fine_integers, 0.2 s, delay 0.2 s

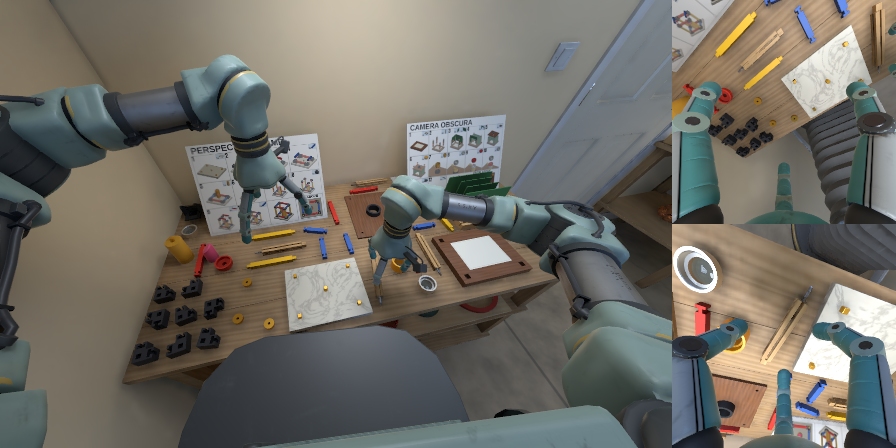R 427 -171 86, -1 2 -100, 9 100 2, 80, tips 0 -54 147, 39 22 147, -39 22 147. L 485 100 262, 0 0 -100, 0 -100 0, 142, tips 0 82 147, 71 -41 147, -71 -41 147. Base. Head -6 46. Camera 107 -9 605, 69 -7 -72, -10 -100 0
42676,-17077,8633,-1450,-31312,-363,7956,0,-5378,14673,3884,2228,14682,-3886,2227,14682,48534,9989,26162,-31395,-20,28,14210,0,8202,14656,7108,-4108,14653,-7108,-4106,14653,0,0,0,-995,8028

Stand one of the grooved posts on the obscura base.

43130,-15548,5956,-1596,-31380,-47,5082,0,-3678,14676,2793,1586,14692,-2795,1586,14693,48496,9999,26180,-31402,-17,18,14210,0,8202,14656,7108,-4108,14653,-7108,-4106,14653,8,2,1,-995,8028
